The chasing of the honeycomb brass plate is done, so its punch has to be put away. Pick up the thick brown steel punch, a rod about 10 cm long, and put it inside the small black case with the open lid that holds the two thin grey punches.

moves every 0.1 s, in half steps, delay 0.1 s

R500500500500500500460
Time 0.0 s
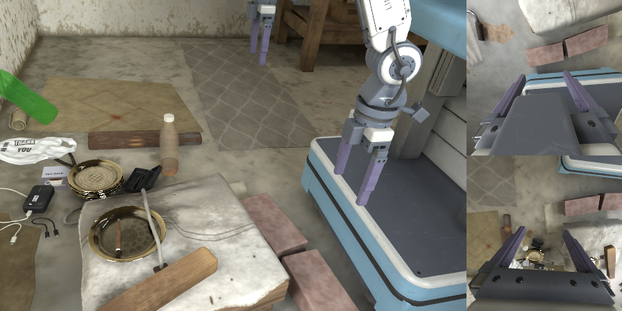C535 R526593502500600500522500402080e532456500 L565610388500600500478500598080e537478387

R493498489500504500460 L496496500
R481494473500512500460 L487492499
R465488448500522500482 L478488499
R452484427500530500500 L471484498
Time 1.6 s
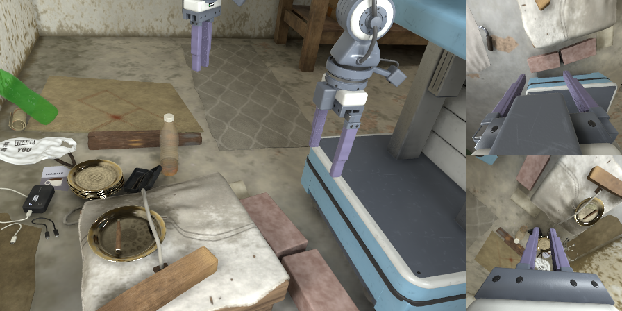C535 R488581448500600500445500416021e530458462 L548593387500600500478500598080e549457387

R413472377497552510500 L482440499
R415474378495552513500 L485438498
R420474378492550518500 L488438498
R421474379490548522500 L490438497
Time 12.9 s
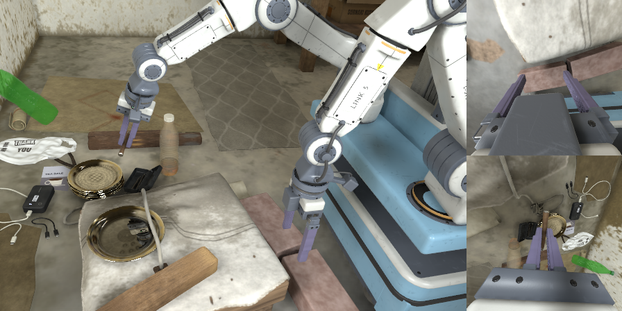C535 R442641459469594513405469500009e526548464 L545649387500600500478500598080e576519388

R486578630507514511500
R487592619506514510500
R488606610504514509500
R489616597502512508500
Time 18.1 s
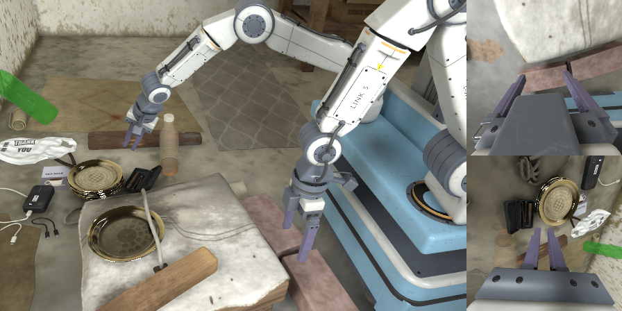C535 R437665488462590522409459511014e517561477 L545649387500600500478500598080e576519388

hold
hold
hold
hold
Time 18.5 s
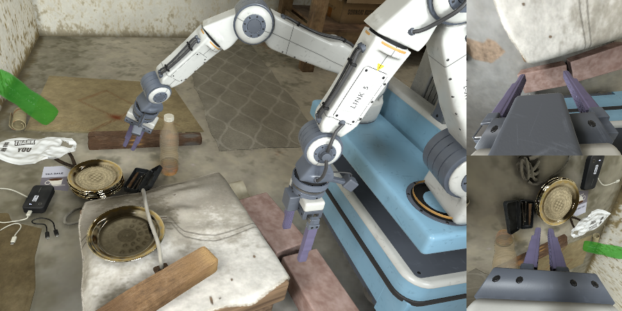C535 R437665488462590522409459511014e517561477 L545649387500600500478500598080e576519388

hold
hold
hold
hold
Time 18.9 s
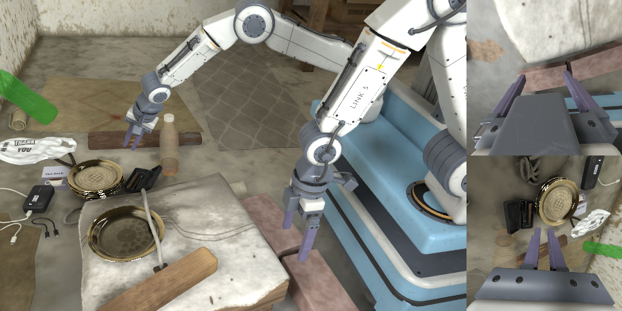C535 R437665488462590522409459511014e517561477 L545649387500600500478500598080e576519388

done
